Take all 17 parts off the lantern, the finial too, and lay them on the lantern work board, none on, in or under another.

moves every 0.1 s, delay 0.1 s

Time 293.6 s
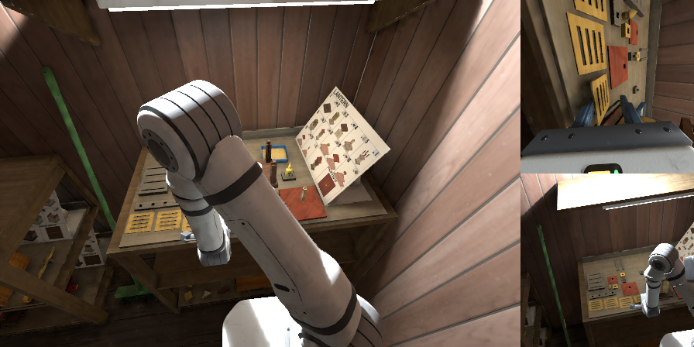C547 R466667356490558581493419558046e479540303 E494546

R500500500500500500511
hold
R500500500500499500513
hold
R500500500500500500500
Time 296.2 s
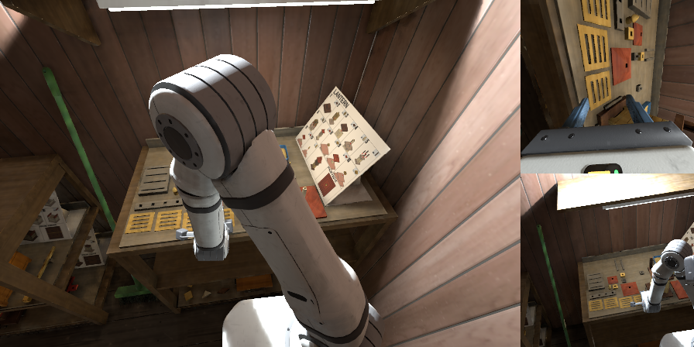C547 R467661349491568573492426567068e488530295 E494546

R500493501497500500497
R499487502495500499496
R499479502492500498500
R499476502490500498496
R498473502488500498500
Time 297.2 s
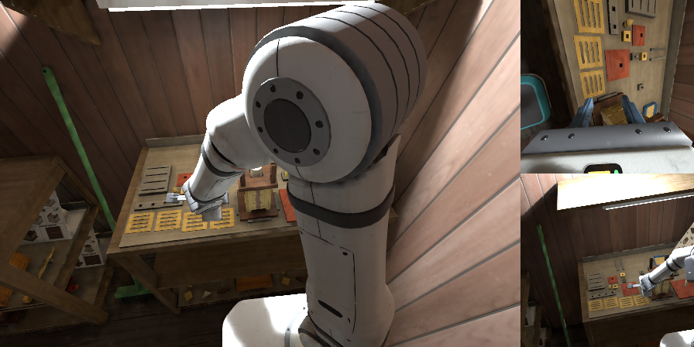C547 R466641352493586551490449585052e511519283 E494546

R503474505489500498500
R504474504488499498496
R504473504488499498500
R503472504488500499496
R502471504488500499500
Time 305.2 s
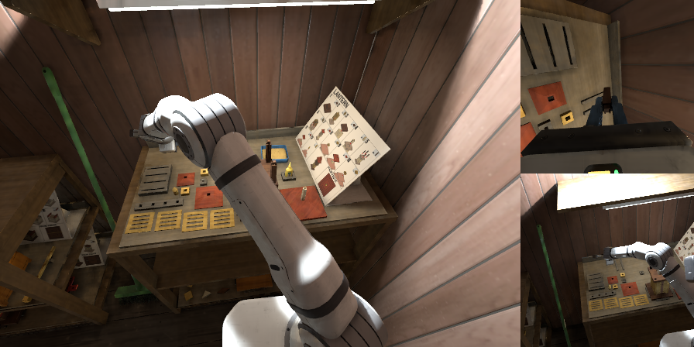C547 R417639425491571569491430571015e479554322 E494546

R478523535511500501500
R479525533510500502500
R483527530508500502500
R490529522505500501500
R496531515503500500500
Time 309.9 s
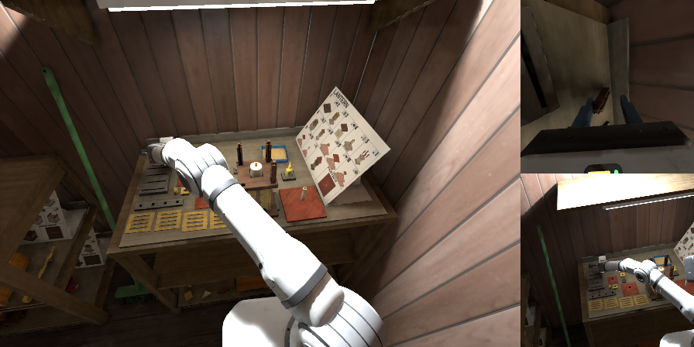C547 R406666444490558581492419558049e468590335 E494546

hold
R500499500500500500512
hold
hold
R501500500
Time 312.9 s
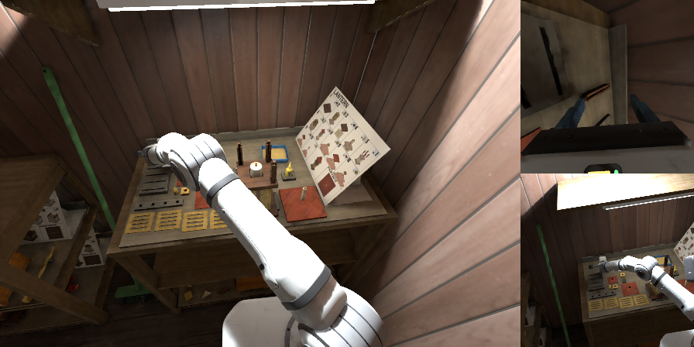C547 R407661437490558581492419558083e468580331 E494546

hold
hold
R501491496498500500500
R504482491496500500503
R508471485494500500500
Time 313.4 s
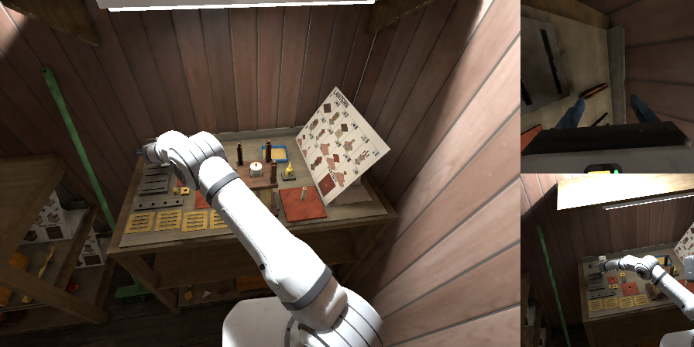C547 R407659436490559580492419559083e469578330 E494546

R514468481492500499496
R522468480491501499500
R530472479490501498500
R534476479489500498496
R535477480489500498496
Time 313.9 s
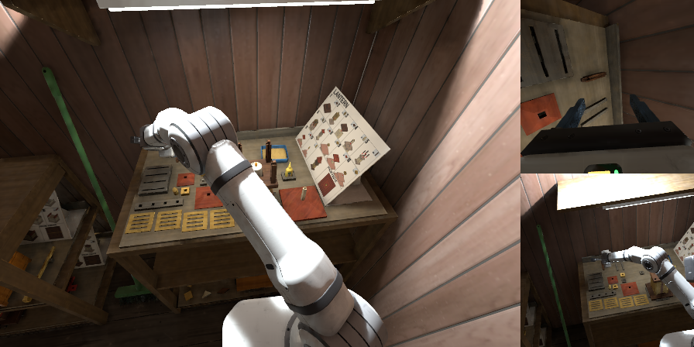C547 R415644427491569572492428569082e476559325 E494546

R534477479489500498496
R534476479489500498496
R534476478489500499496
R536475479489500499496
R536475479489500498496
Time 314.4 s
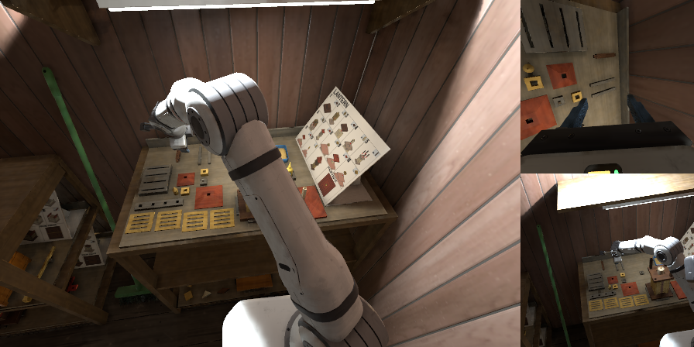C547 R432632416492581558490442581072e489543318 E494546

R536476479489500498496
R535476478489500498496
R535476479488500498496
R534475478488500498496
R535476479489501498496
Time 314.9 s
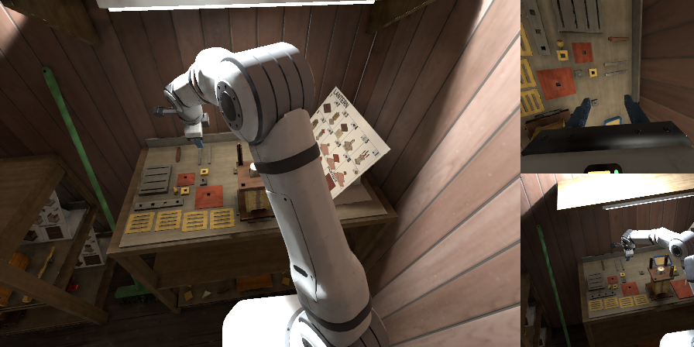C547 R450619405494591542489458590062e502531309 E494546

R537480478488501498496
R540485478486500498496
R541490478484500497496
R542493477483500497496
R541495476483500497496
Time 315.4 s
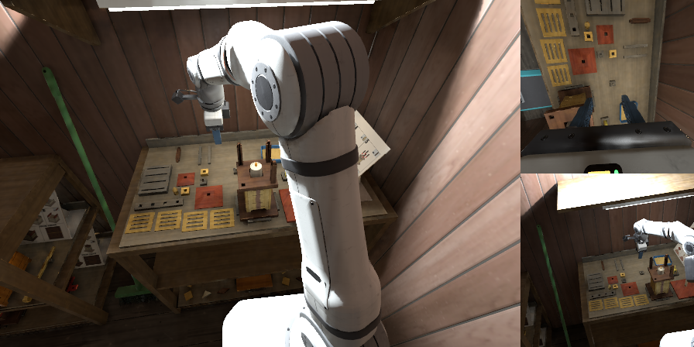C547 R469610394497598521488479597052e512525303 E494546

R539499479484500498496
R527511486490501498496
R513523494495501499496
R503524498499500499496
R501519500500500499496
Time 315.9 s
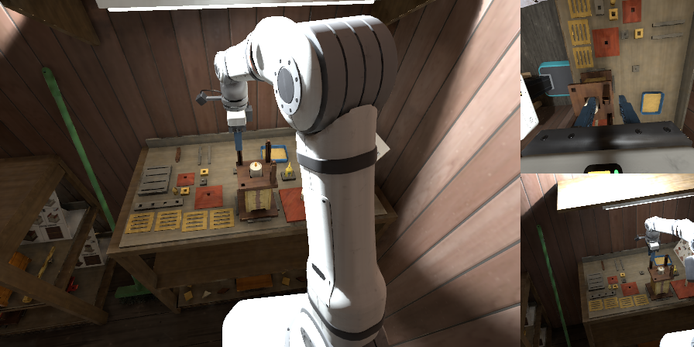C547 R484613385499600500489500599042e517524304 E494546

R501510500500500500496
R500504500500500500496
R500500500500500500496
R500499500500500500496
R500499500500500500497
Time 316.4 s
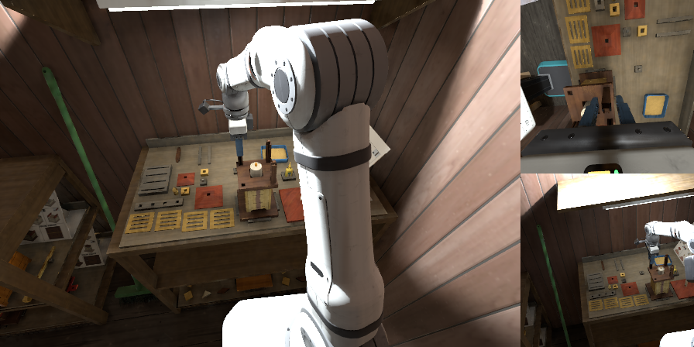C547 R484618385500600500488500599032e516525305 E494546

R501499500
hold
hold
hold
R500499500500500500496
hold
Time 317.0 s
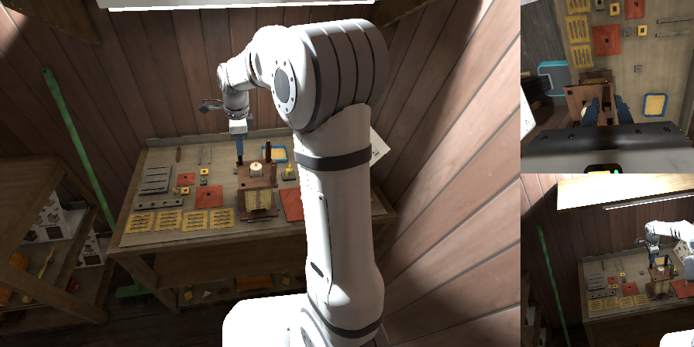C547 R484618385500600500488500599025e516525305 E494546

R500500500500500500496
hold
R500500500500500500496
hold
R500499499500500500496
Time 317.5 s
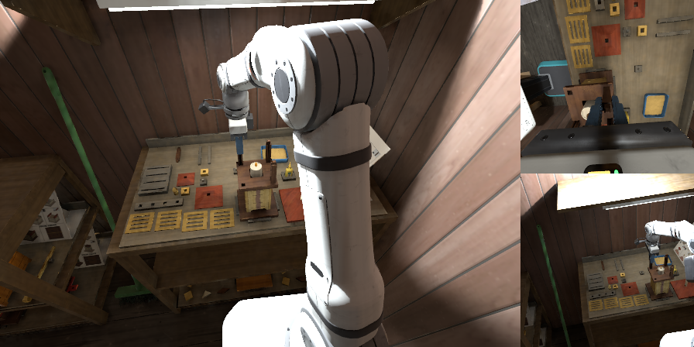C547 R484618385500600500488500599017e516525305 E494546

hold
R500500500
hold
R501500500500500500496
hold
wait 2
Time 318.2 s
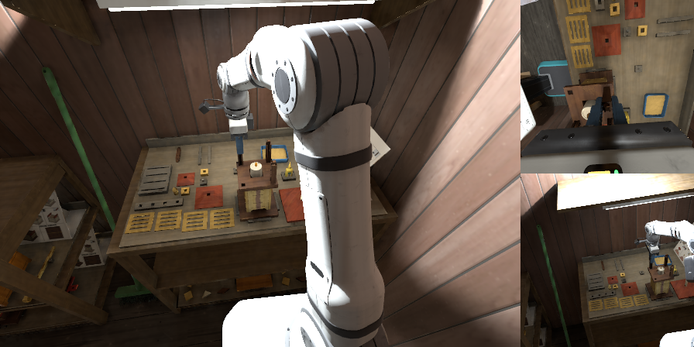C547 R484618385500600500488500599015e516525305 E494546

R500499500
R500496500
R500495500
R500494500
R500495500
R500494500
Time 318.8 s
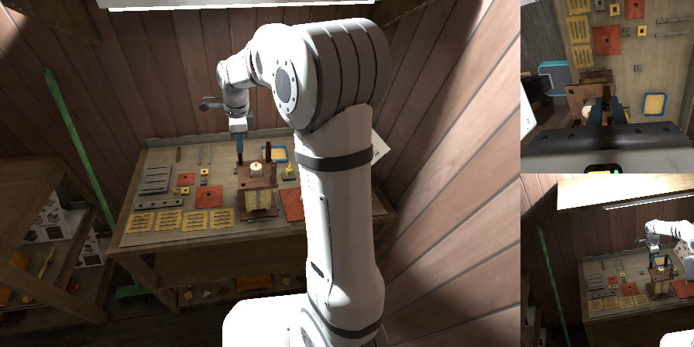C547 R484616385500600500488500599015e516525305 E494546

R500494499
R500494499
R500494499
R500494500
hold
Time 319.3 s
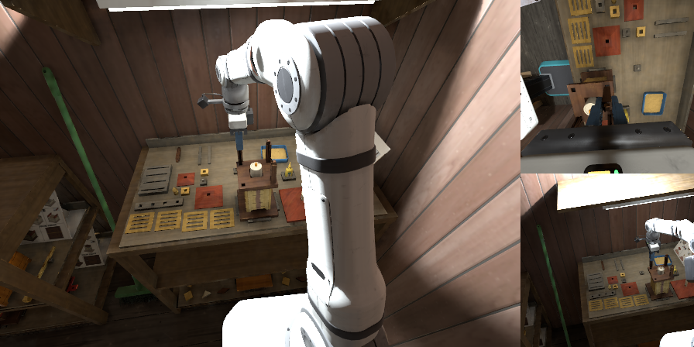C547 R484613385500600500488500599015e517524304 E494546

R500498500
hold
hold
R496494501501500500500
R489489501
R475490500504500501500
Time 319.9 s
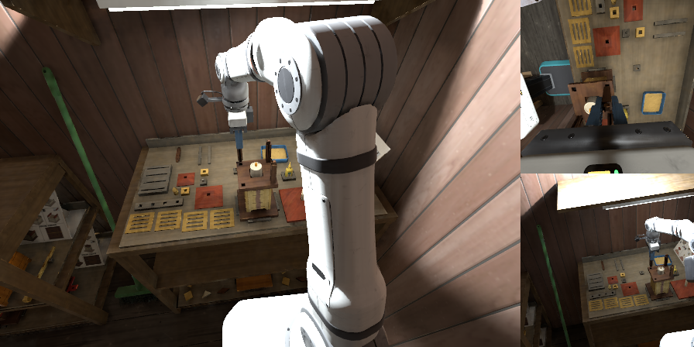C547 R484612385500600500488500599015e517524303 E494546

R462496500506500501500
R457502503507500501500
R458506507507499501500
R462510512510500502500
R465512515512500502500
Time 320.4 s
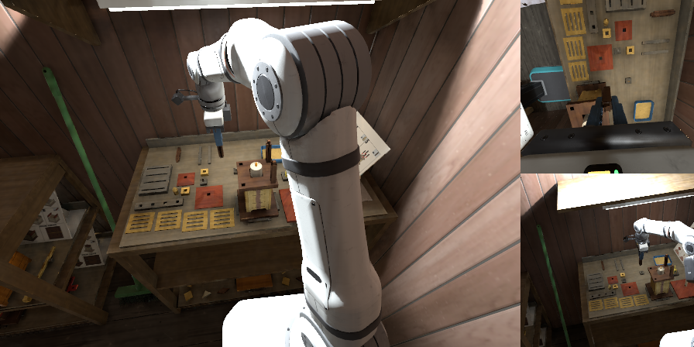C547 R467610387499600510488490599015e511525304 E494546

R467515518514500502500
R467516521514500502500
R468516521514500503500
R469515521514500503500
R469516521514499502500
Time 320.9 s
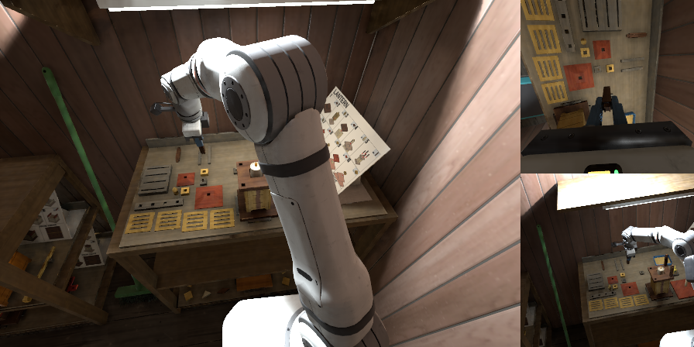C547 R449618396496595532489468594015e502530307 E494546

R469518523514500502500
R469520524515500502500
R472520526515500502500
R474519528513500502500
R477520530511500502500
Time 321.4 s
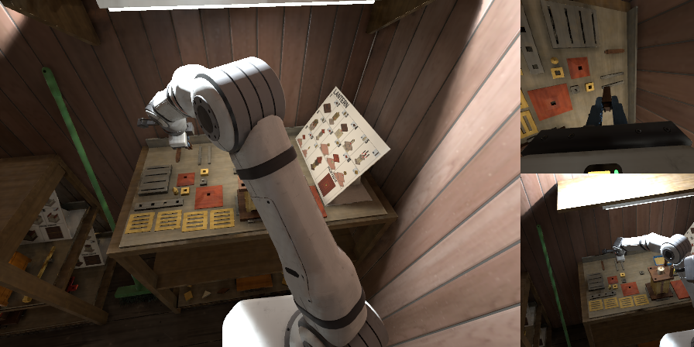C547 R434627408493584554490446583015e491538313 E494546

R479521533511500502500
R480522534511500502500
R480521535511500501500
R480520535511500501500
R481521535511500501500
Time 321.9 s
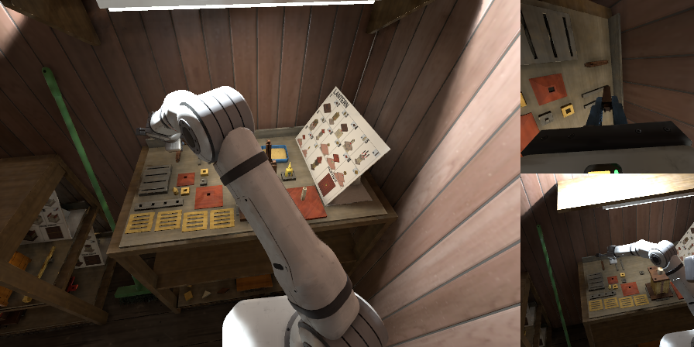C547 R423638424491573568491431572015e482552322 E494546

R482523534510500502500
R484526532509500502500
R487529529508500501500
R492531521506500501500
R497531514
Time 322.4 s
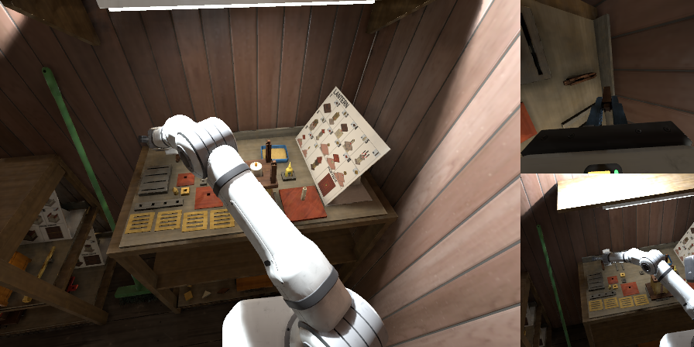C547 R414650441490561579493421560015e473572332 E494546

R500525508
R500518505
R500509502
hold
hold
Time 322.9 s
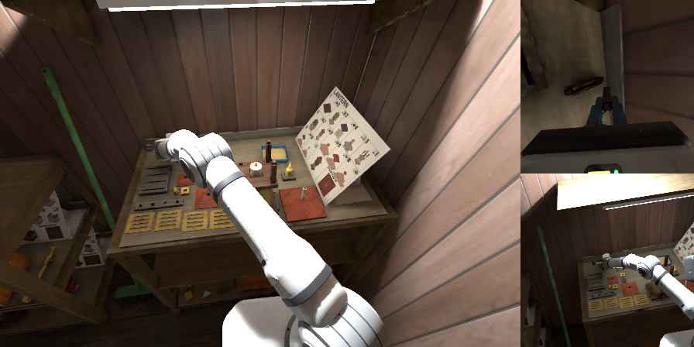C547 R413662445490559580493419558015e471583336 E494546

hold
R500500500
hold
R500501500
R500502500
R501502500
R501502500
R501502500
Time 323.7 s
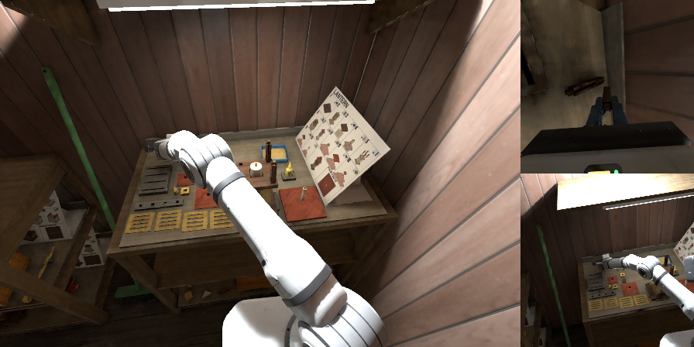C547 R413663445490559580493419558015e471584336 E494546

R500503500
R500503500
R500503500
R499503500
R499503500
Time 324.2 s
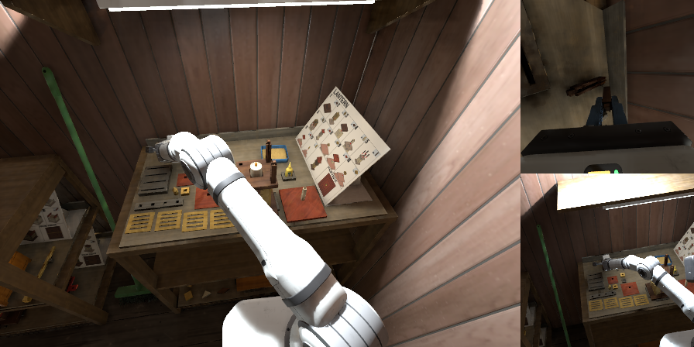C547 R413664445490559580494419558015e471584336 E494546

R500503500
R500503500
R500503500
R500500500
hold
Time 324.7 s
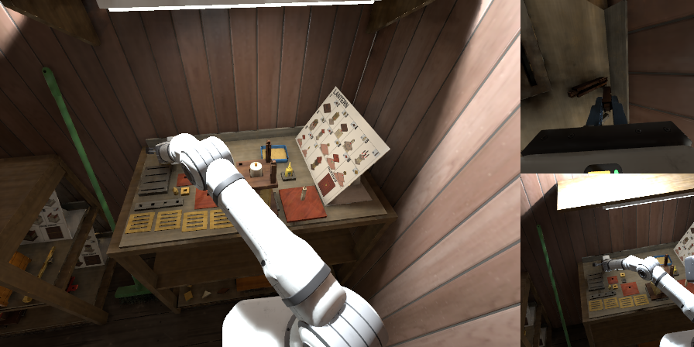C547 R412665445490558581494419558015e471586337 E494546

hold
hold
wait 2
R500500500500500500515
R500500500500500499511
hold
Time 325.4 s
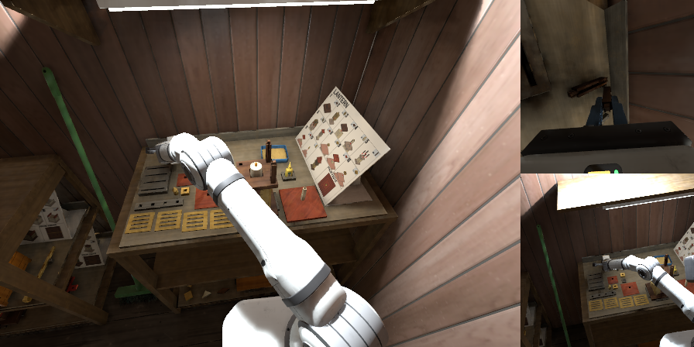C547 R413665445490559580494419558018e471585336 E494546

hold
R500499499500500500508
hold
hold
hold
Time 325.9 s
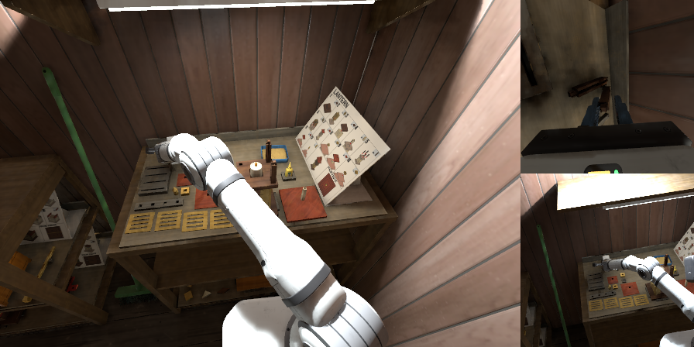C547 R413665445490559580493419558029e471586336 E494546

R500500500500500500512
hold
hold
hold
R500499500500500501511
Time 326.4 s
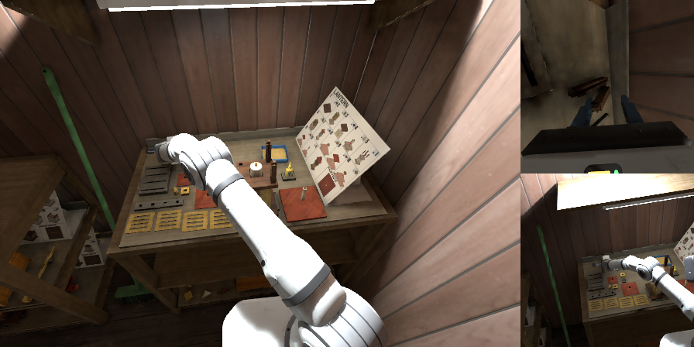C547 R413665445490559580493419558050e471586336 E494546

hold
R501499500500500500500
hold
R500500500500500500512
hold
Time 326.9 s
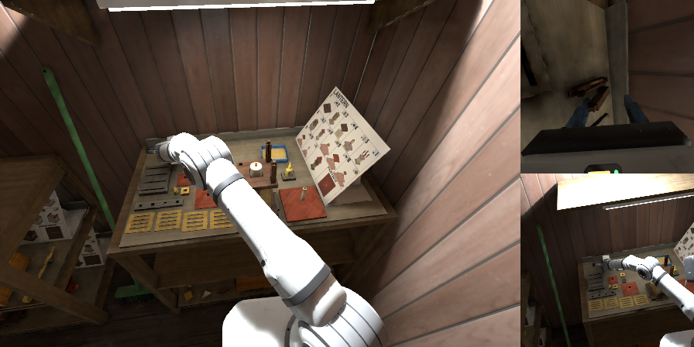C547 R413665445490559580493419558061e471585336 E494546

hold
hold
R500499500500500500511
hold
hold
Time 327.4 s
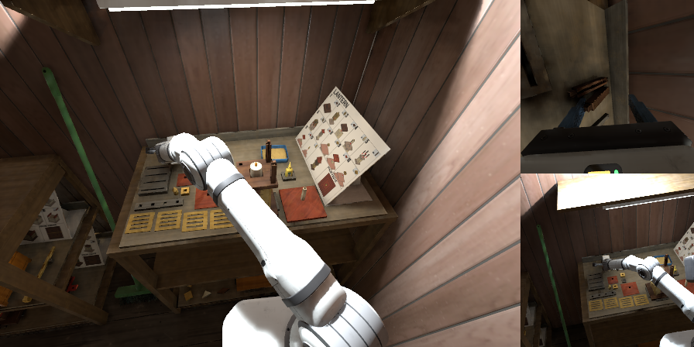C547 R413665445490559580493419558081e471585336 E494546

hold
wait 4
R501500495
R502500491
R502499489
R501498490
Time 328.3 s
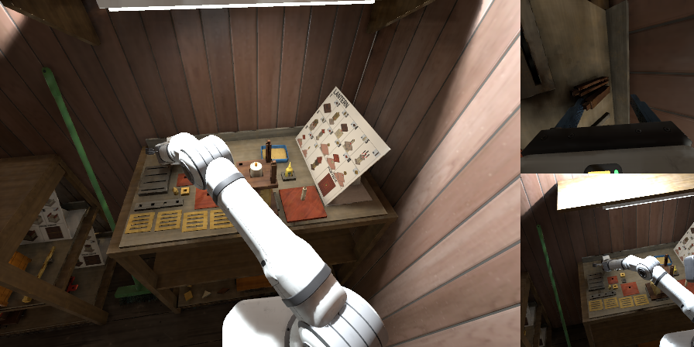C547 R413665444490559580493419558084e471584336 E494546

R501498491
R501498492
R500495494
R500492496
R500491496
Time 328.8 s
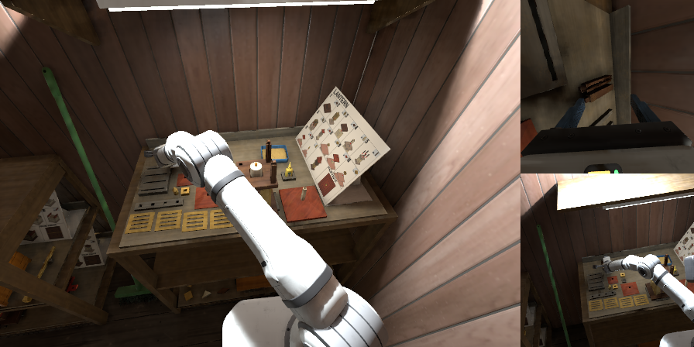C547 R413664439490559580493419558084e471579334 E494546

R501492496
R501491497
R501490498
R500494498
R500498499
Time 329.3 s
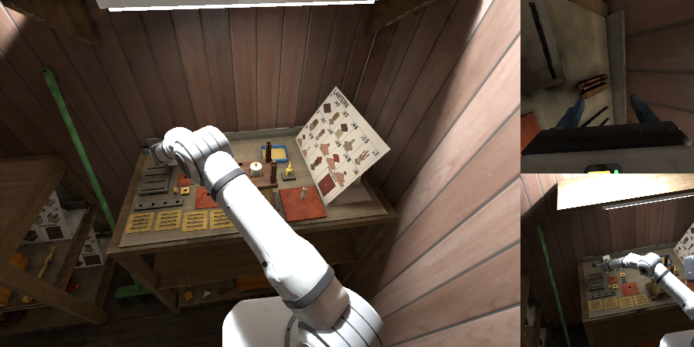C547 R413659438490559580493419558084e472575332 E494546

hold
hold
R501490496498500499500
R503480491497500499503
R507470484495499499500
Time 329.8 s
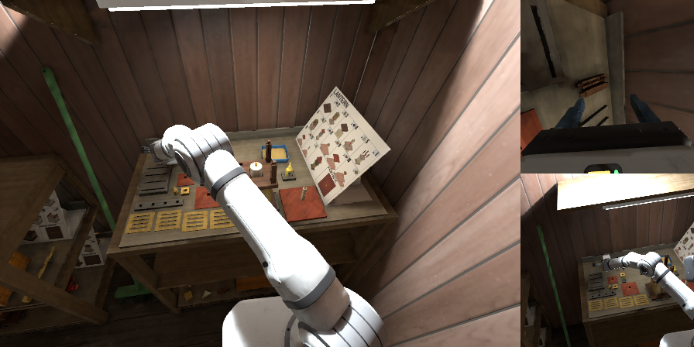C547 R414657437490560579493420560084e472574331 E494546

R513468478493500499496
R520470475491500499500
R526476472491500499496
R530480470491500498496
R532481469490500498500
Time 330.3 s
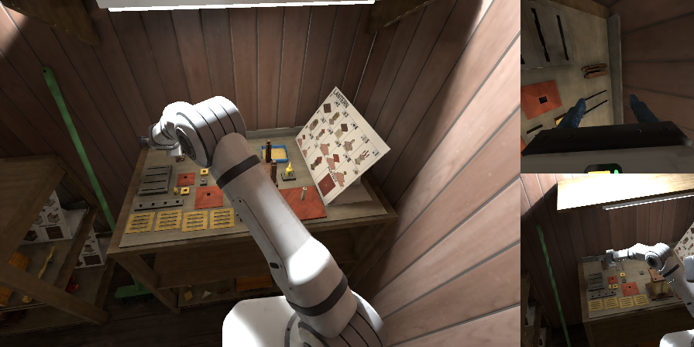C547 R422643425491570571491428569083e479556324 E494546

R531481468490500498496
R531480469490500499496
R531479469490501499500
R532479470490501498500
R532480470490500498496
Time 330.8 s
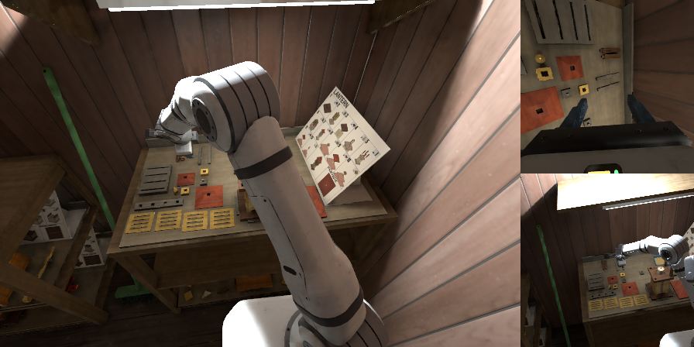C547 R438632409492581559490441580073e491539314 E494546

R530480470490500498500
R530480470490500498496
R530479470490500498500
R531479469490500499496
R532479468491500499500
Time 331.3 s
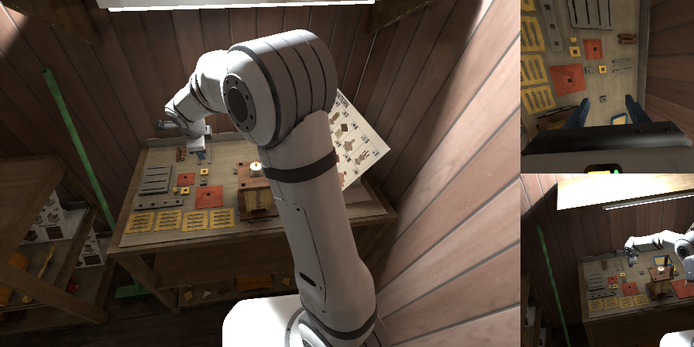C547 R453622393494589545488455588062e504527302 E494546

R532480468491501498496
R532481469490501498500
R533482471490500498496
R536483474490500499500
R540487479490500498496
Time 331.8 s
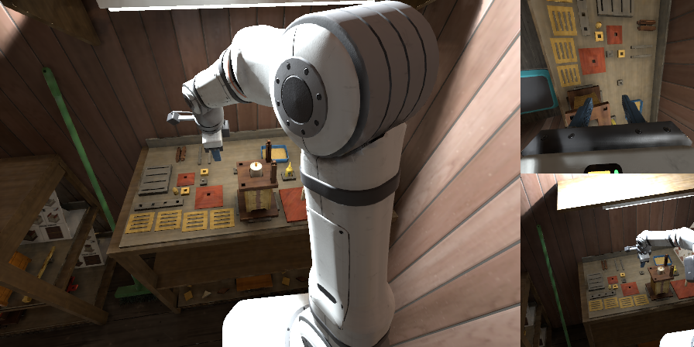C547 R469612378496595530488469594053e516519290 E494546

R544492484490500498500
R547496486490500498496
R548497486490501498500
R547497487490501498496
R547496489490500498500
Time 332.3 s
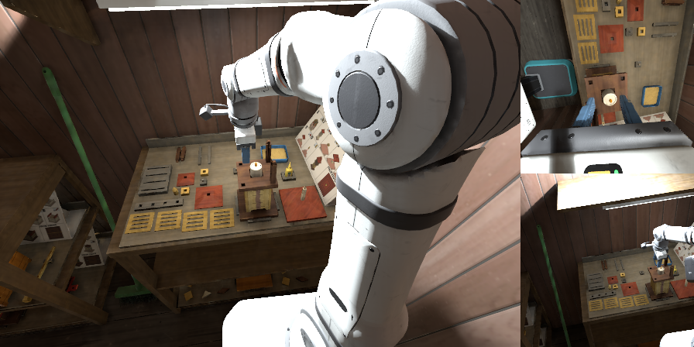C547 R492609369498599514488486598042e525516282 E494546

R546497489490500498496
R541500489491500498500
R527512492494500499496
R512523496
R503525499500500499496
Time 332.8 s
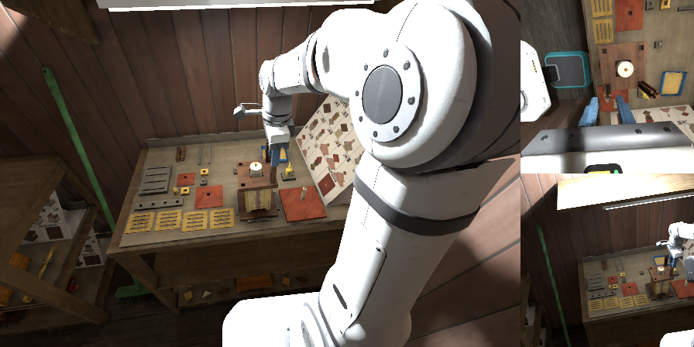C547 R510611364499600500487500599033e529516280 E494546

R500519500
R500510500
hold
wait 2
R499500501
R499500502
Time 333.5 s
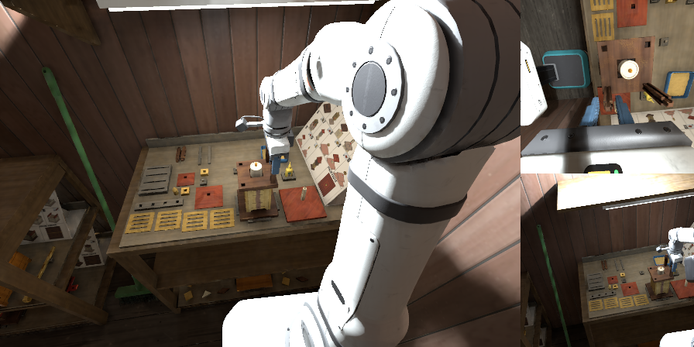C547 R511617364500600501488500599029e528516283 E494546

hold
hold
R500500500
hold
R500500500500500500496
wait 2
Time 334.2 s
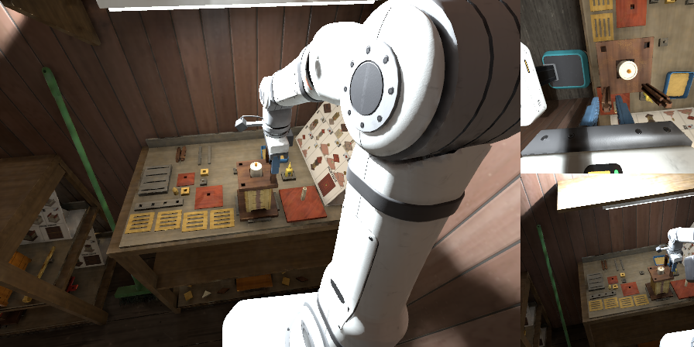C547 R510618365500600501488500599029e528516284 E494546

hold
R500500500500500500496
hold
R500500500500500500496
hold
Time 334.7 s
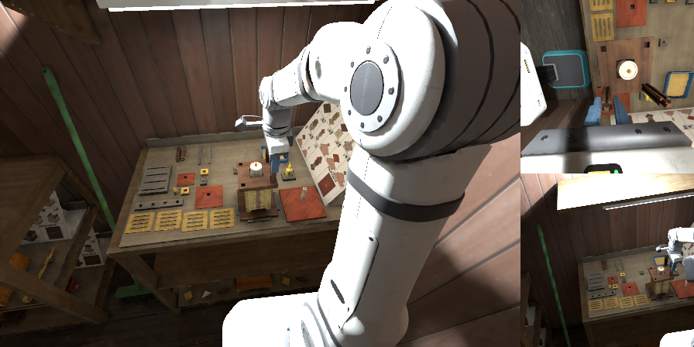C547 R510618365500600501488499599021e528516284 E494546

R500499500500500500496
hold
R500500500500500500496
hold
R500500500
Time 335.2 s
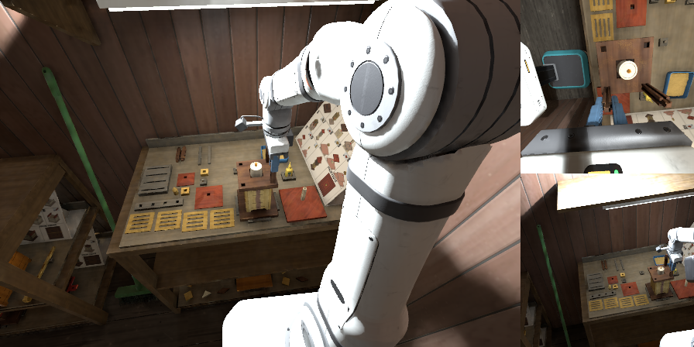C547 R510617365500600500488500599016e528516284 E494546

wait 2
R500499500
R500497500
R500495500
R500494500
R500494500
R500494500
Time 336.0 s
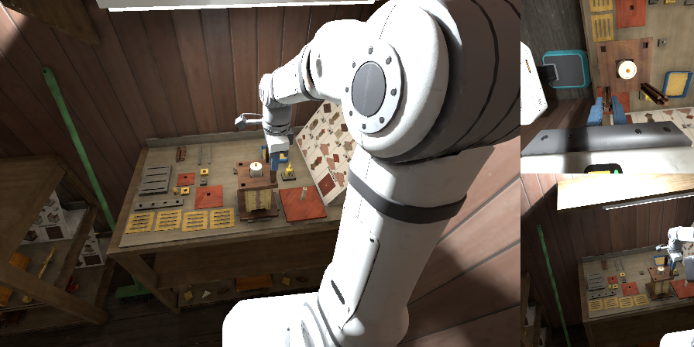C547 R510616365500600501488500599015e528516283 E494546

R500494500
R501495500
R500495500
R500495500
R499496500
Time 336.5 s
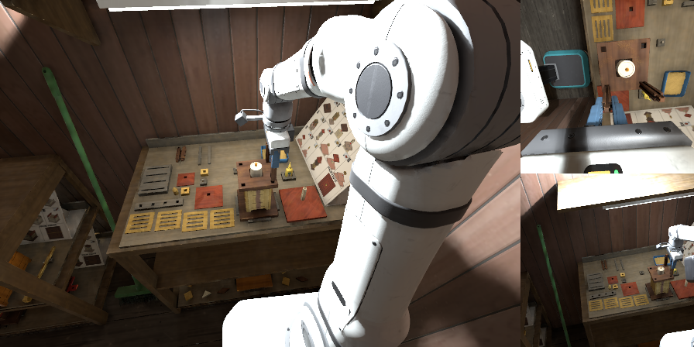C547 R510613365500600500488500599015e529516282 E494546

hold
hold
hold
R495493498
R489488496
R475489495
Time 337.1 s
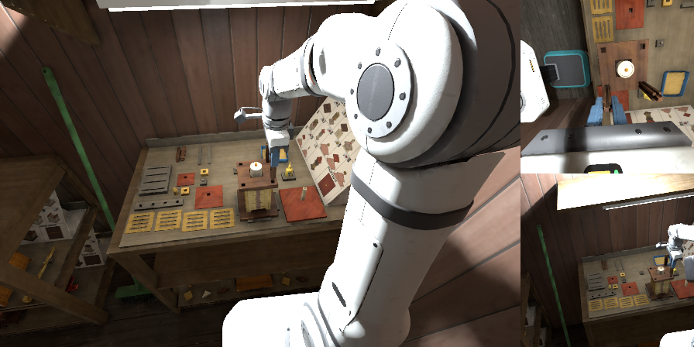C547 R510611365500600500488500599015e529516281 E494546

R462494496
R454498497
R454499497
R456500498501500501500
R456502502503500502500
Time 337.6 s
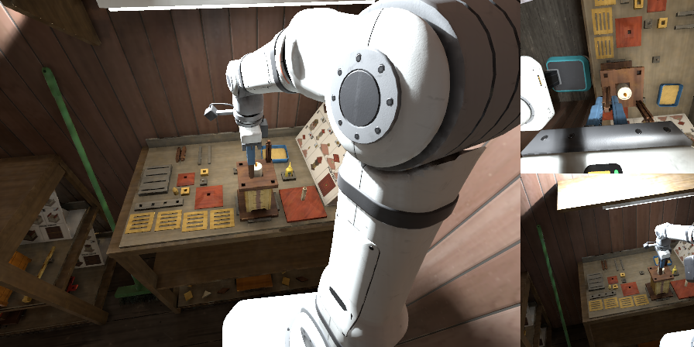C547 R491608363501600501487500599015e525516283 E494546

R457503508508500502500
R459503514511500502500
R461504518513500502500
R464507522514500502500
R467510527513500502500
